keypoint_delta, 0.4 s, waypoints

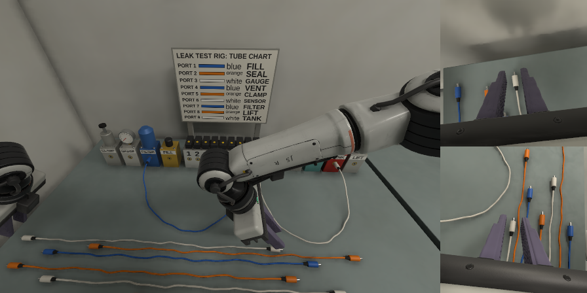R 135 447 221, 55 84 -2, -4 0 -100, 26. L -517 443 248, -54 84 3, 5 0 100, 26. Base. Head 0 38. Camera 518, 0 62 79, 100 0 0

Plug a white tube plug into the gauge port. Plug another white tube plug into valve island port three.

R500527500501500500500500500 L501531500499500500500500500 B500500500 E501500
